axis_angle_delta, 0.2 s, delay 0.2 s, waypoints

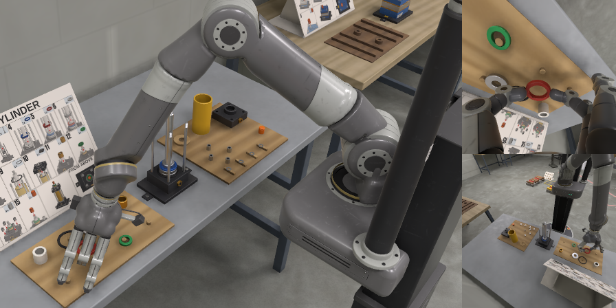R 533 374 38, 23 16 -96, -59 81 0, 40, tips 0 -34 158, 30 106 171, 0 29 160, -30 102 172. Base. Camera -253 967 1101, 44 -65 -62, -78 -62 10

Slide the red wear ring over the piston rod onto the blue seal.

position: 1.3 -7.4 6.3; rotation: 0.00 0.02 -1.00 3.8; gripper: 2.7; thumb: 0.0 0.4 -0.1; index: 0.0 0.1 -0.1; middle: 0.0 -0.4 -0.1; ring: 0.0 0.5 -0.3
base: 0.0 0.0 0.0
